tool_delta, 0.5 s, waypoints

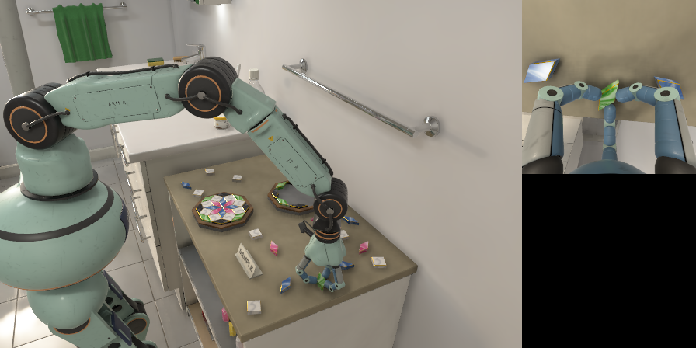R 146 728 703, 0 100 0, 100 0 3, 22, tips 0 -20 132, 15 10 131, -14 10 131. Base. Camera 732, 0 51 86, 100 1 0

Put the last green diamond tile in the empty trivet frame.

R516501472500500504485t500506497i495495496m503494497 B500500500
